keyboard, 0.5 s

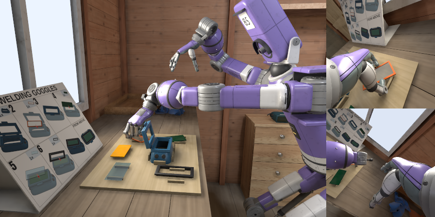R 103 62 1102, 0 100 0, -100 0 7, 96, tips 15 -12 123, 21 106 124, 4 106 125, -13 107 122. L -120 351 940, -7 100 6, 67 0 74, 28, tips 16 -17 107, 16 -77 107, 6 -43 73, -10 -40 65. Camera 365, 0 23 97, 100 0 0

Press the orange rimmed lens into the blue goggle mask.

L> d1 r19 s1 x15 thumb 0 -4 -2 index 1 5 -1 middle 0 0 -5 ring 0 -1 -4
